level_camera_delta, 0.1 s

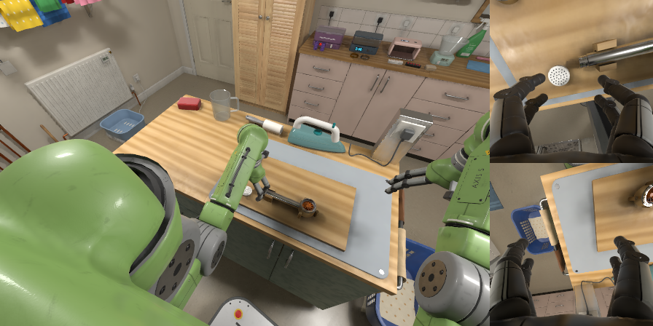R 479 492 284, 0 100 2, -80 -1 60, 126, tips 18 -74 147, 18 74 147, -18 74 147, -18 -74 147. L 22 649 426, 1 100 0, 75 -1 -67, 80, tips 18 48 146, 18 -48 147, -18 -48 147, -18 48 147. Base. Camera 727, 0 76 65, 100 0 0

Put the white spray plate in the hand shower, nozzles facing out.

R500500500t500500500i500500500r500500500 L475517510500509501501t500500500i500500500m500500500r500501500 B500500500
